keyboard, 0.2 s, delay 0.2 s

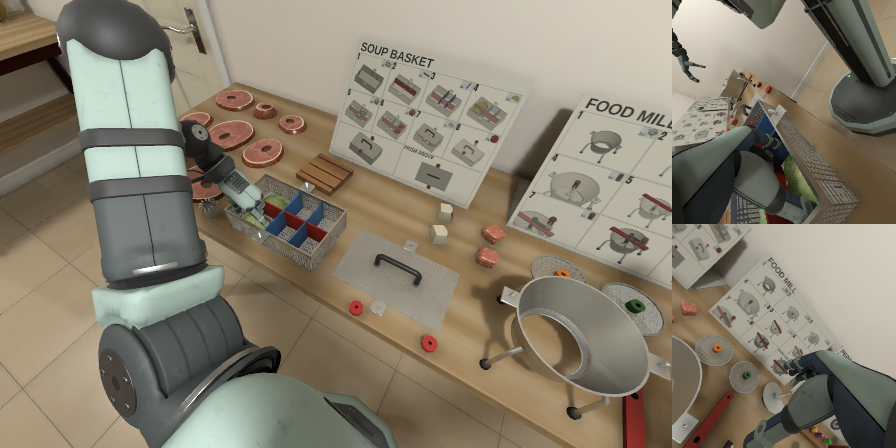R 501 289 104, 0 100 0, 61 0 79, 81, tips 13 -10 103, 18 89 104, 3 89 105, -11 90 102. L -190 501 406, 5 99 10, -85 -1 53, 56, tips 14 6 104, 13 -87 105, 5 -38 53, -9 -37 47. Base. Head 38 52. Camera 547, 0 79 61, 100 0 0

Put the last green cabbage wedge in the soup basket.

L> r23 z5
